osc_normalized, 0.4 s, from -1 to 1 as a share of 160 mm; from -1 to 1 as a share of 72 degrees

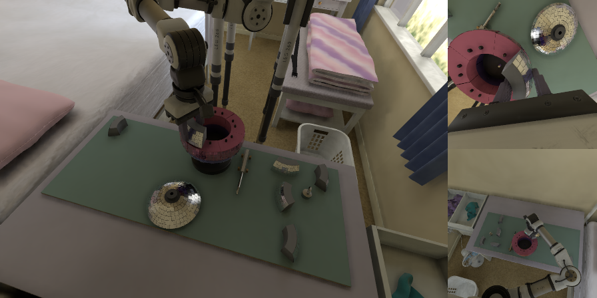R 696 -62 195, 0 1 -100, 86 -50 -1, 40. Base. Camera 1069 97 604, -64 -12 -76, -26 96 7

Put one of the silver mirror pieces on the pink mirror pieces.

[-0.007, 0.002, -0.023, 0.000, 0.000, 0.000, 0.31, 0.000, 0.000, 0.000]
